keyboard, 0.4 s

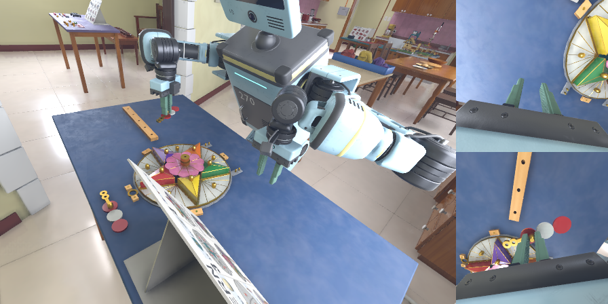R -175 382 748, 0 100 0, 39 0 92, 13. L 161 389 454, 0 100 0, -71 0 70, 34. Base. Camera 495, 8 58 81, 99 -14 0

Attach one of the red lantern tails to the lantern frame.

R> d97 s2 e18 x12
